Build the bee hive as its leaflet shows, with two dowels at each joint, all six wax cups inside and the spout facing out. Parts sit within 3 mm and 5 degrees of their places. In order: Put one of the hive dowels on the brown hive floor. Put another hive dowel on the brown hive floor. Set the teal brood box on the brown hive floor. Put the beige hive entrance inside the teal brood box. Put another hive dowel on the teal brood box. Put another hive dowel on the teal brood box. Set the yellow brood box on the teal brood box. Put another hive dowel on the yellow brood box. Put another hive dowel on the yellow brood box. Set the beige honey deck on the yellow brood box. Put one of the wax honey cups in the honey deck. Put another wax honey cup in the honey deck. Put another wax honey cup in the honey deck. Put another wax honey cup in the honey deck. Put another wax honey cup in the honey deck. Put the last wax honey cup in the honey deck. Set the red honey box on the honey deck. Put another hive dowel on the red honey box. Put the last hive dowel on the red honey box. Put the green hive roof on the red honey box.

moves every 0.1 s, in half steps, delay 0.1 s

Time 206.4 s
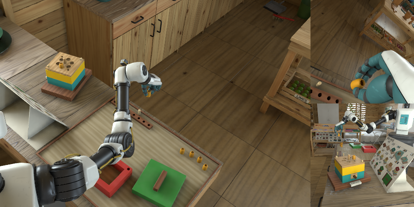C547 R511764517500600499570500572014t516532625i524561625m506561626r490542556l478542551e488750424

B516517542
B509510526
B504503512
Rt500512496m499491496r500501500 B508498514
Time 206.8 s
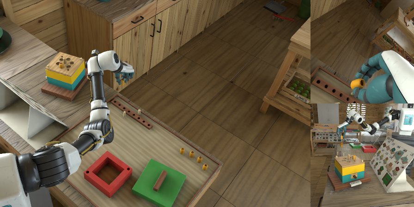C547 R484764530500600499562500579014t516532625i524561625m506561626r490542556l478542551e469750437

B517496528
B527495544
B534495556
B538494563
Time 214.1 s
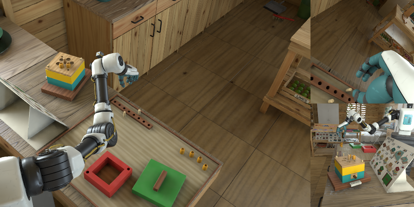C547 R493764525500600499565501576023t515528624i524566625m506566626r490540566l478539559e472750434

B475479442
B473477435
B474478436
B477481445
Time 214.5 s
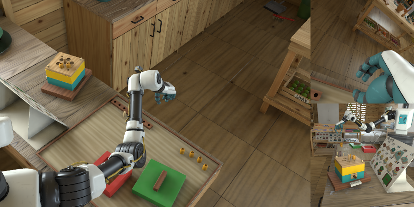C547 R539763497499600500578500563023t515528624i524566625m506566626r490540566l478539559e499750414

B482485456
B488491471
B495496488
hold
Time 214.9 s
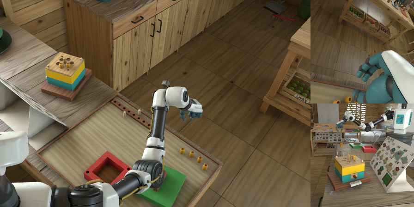C547 R561763476499600500584500554023t515528624i524566625m506566626r490540566l478539559e515751397

hold
hold
hold
hold
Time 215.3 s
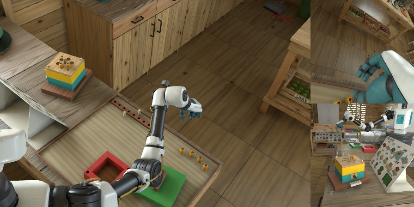C547 R561764478500600499584501554023t515528624i524566625m506566626r490540566l478539559e515750396

hold
hold
hold
hold
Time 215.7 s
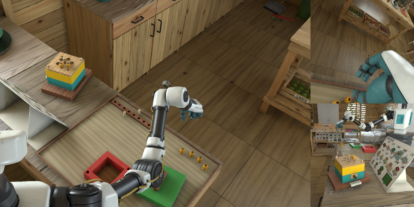C547 R561764477500600500584500554023t515528624i524566625m506566626r490540566l478539559e515750396

R499498496t500498500i500502500m501501499
R502510480500494500500t500493500i500507500m501507499
R504528466500488500500
R503556462500484500500m500505500
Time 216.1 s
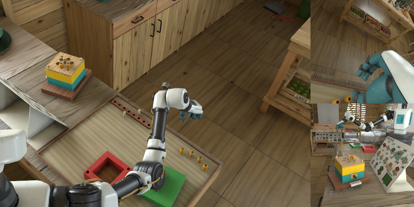C547 R561766476500600499583500556031t515524624i524570625m506570625r490540566l478539559e517751394

R502578468500480500500
R500592478500478500500
R501594486500478500500
R498592489500480500500
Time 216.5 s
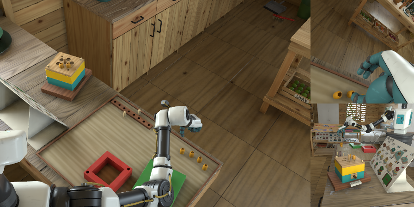C547 R562783470500600499574500568037t515521624i524573625m506573625r490540566l478539559e524757380

R498584487500484500500
R498566489502490500500
R498546491502494500500
R497524493
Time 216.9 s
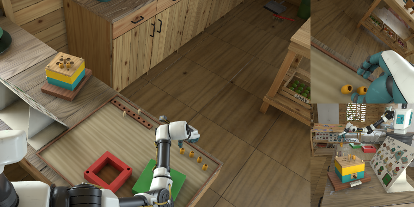C547 R562800468500600500566500575037t515521624i524573625m506573625r490540566l478539559e524761373

hold
hold
hold
R500512502
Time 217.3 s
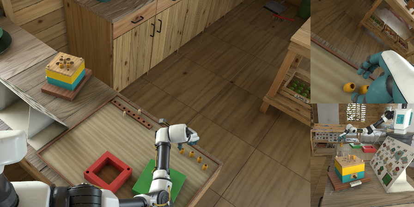C547 R562802468500600500566500575037t515521624i524573625m506573625r490540566l478539559e524762372

R502528502
R500536502
R498532500
R498526498500502500500
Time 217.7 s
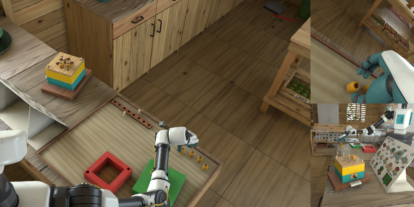C547 R563808468500600499566501575037t515521624i524573625m506573625r490540566l478539559e522764373

R498518498
R498508498500500500500
R498500498
hold
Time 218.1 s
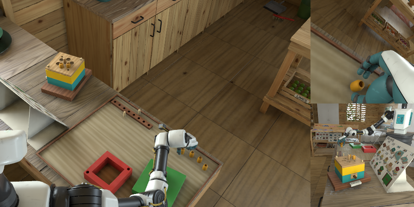C547 R563812468499600499566501575037t515521624i524573625m506573625r490540566l478539559e520765374

hold
Rt500505500i500496500m500496500
hold
Ri500496500m500496500
Rt500504500i500496500m500496500
Ri500496500m500496500
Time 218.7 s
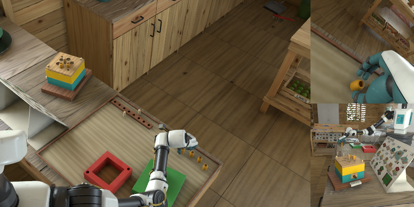C547 R563812468500600499566501575029t515525624i524569625m506569625r490540566l478539559e520765374

Rt500503500i500496500m500496500
Rt500503500i500496500m500496500
Rt500504500i500496500m500496500
Rt500504500i500496500m500496500
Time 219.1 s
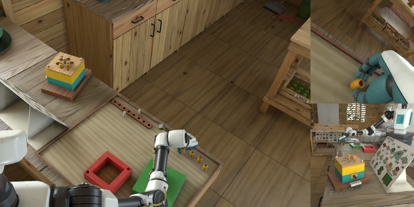C547 R563812468500600499566501575021t515529624i524564625m506564625r490540566l478539559e520765374

Rt500499500i500496500m500496500
R498492498t500501500i500499500m500499500
R498488498t501506498i499498499m500499499r500500499l500500499
R498478498t501512497i499498499m500498499r500500497l501500497
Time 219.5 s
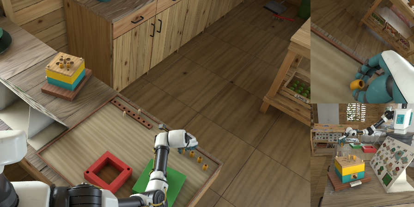C547 R563812468500600499566501575018t515528625i524561626m506561625r490540566l478539559e520765374

R496468499t501513496i499496498m500496498
R496452501t501511497i499494498m500495498r500500497l501501497
R495436503500498500500r500500497l501501498
R495420507500492500500l500500498
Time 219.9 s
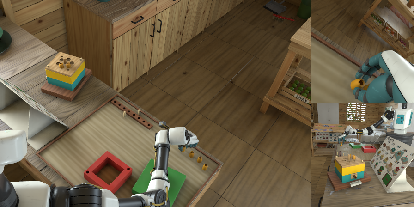C547 R563806468499600499566501575015t515532624i524562625m507562625r490540563l479539556e522764373

R494412511500482500500r500500497l500500498
R494404511500476500500
R497400508500472500500r500501497l500501498
R499396506500470500500
